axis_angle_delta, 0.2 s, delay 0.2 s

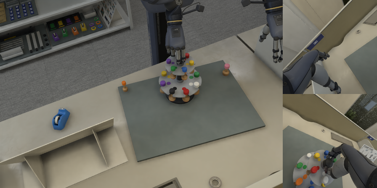R 445 -57 240, 3 2 -100, 97 -23 2, 23, tips 15 28 124, 24 66 125, 6 66 125, -10 43 56, -22 42 51. L 570 250 303, 0 0 -100, -100 0 0, 96, tips 15 12 123, 21 -106 124, 4 -106 125, -13 -107 122, -28 -104 102. Camera 1249 -313 1045, -63 6 -77, 21 97 -10

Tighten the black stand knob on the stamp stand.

right position: 0.1 0.1 0.0; rotation: -0.01 0.01 -1.00 22.7; gripper: 0.8; thumb: 0.3 2.0 -0.6; index: -0.1 -0.8 -0.2; middle: 0.0 -0.8 -0.3; ring: 0.0 0.0 0.0; little: 0.0 0.0 0.0
left position: 0.1 0.0 0.0
